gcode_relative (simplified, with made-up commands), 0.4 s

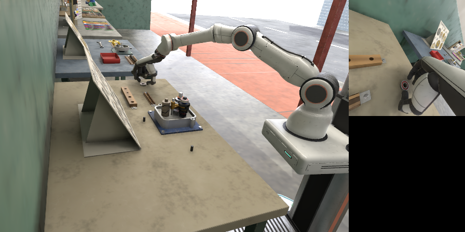R 678 -609 10, 1 -1 -100, 77 -64 2, 25, tips 23 34 154, 24 99 156, 8 62 106, -14 57 94, -30 55 85. Base. Camera 783 817 534, -19 -87 -45, -98 16 9

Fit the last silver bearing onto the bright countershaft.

G91 G1 X0.9 Y0.5 Z-11.0 A0.1 B-0.3 C0.0 S24.4
